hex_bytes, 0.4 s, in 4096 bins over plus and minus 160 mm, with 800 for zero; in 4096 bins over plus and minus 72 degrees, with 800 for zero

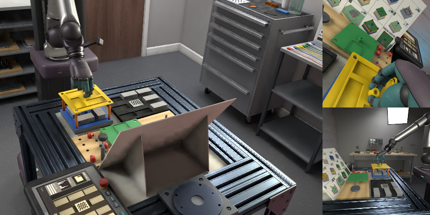R -231 674 1130, -1 100 0, 49 0 -87, 9, tips 15 35 124, 24 57 125, 7 60 125, -10 43 56, -22 42 51. Base. Camera 1643, 5 53 84, 100 -9 0

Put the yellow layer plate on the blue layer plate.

8028128577F27F9831FFF810807804801810808800800800800800800800800800800800800
